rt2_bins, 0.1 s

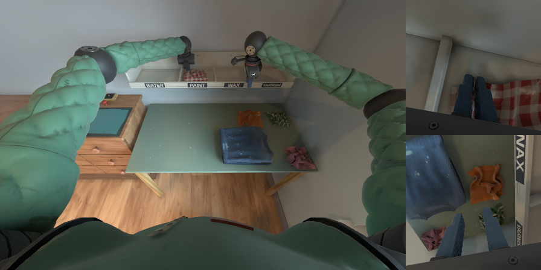R 824 -254 1205, 20 -17 -96, 98 2 20, 27. L 1136 108 1131, 47 0 -88, 0 -100 0, 5. Base. Head 0 52. Camera 145 -3 1621, 61 0 -79, 0 -100 0

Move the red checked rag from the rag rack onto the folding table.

0 134 136 133 131 128 127 192 127 128 129 128 128 128 194 128 128 128 128 128
